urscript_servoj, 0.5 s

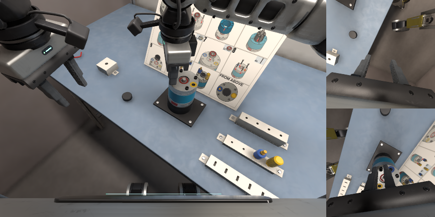R joints 85 20 -80 101 -93 98 -14, 400 -25 148, 0 1 -100, 100 9 0, 16. L joints 106 59 -92 132 -75 94 -38, 313 199 195, 0 0 -100, -93 36 0, 50. Torso joints 380. Base. Head 0 57. Camera 110 0 440, 54 0 -84, 0 -100 0
servoj([1.4860, 0.3472, -1.4006, 1.7711, -1.6212, 1.7179, -0.2434]) # right
rq_move(218) # right
servoj([1.8528, 1.0381, -1.5981, 2.3092, -1.3176, 1.6331, -0.6644]) # left
rq_move(139) # left
set_torso([0.380])
set_base([0.000, 0.000, 0.0000])
set_head([0.0003, 0.9996])

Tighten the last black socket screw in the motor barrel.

servoj([1.4906, 0.3442, -1.4059, 1.7655, -1.6178, 1.7141, -0.5791]) # right
set_head([-0.0003, 0.9982])
